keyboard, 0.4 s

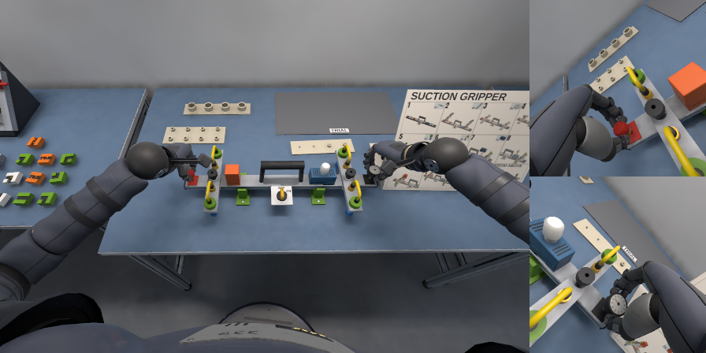R 307 583 397, 0 100 0, -27 0 96, 28, tips 15 26 124, 24 68 125, 6 69 125, -10 43 56, -22 41 51. L -209 580 390, 0 100 0, 1 0 -100, 15, tips 14 -30 124, 23 -60 126, 7 -61 125, -10 -43 56, -22 -42 51. Base. Head 6 57. Camera 690, 0 84 55, 100 0 0

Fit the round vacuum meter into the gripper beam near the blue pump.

R> a1 f5 s4 x15 L> a2 f7 w3 i1 x15
